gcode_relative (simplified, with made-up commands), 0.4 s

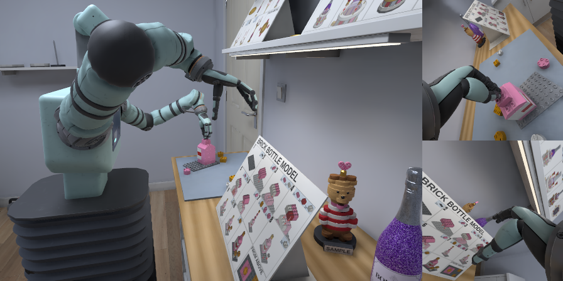R 413 -265 383, 16 -27 -95, 93 -27 23, 81, tips 13 -10 103, 18 89 104, 3 89 105. L 450 339 151, 0 0 -100, -41 91 0, 0, tips 13 -34 105, 18 -43 106, 4 -43 105. Base. Camera 228 -883 504, 19 94 -29, 98 -20 -2

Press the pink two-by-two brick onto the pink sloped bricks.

T2 G91 G1 X0.2 Y-0.1 Z-2.6
T2 M100 (thumb) 5.4 -31.7 -21.5
T2 M100 (index) -2.5 22.2 -14.0
T2 M100 (middle) 0.8 12.0 -6.5
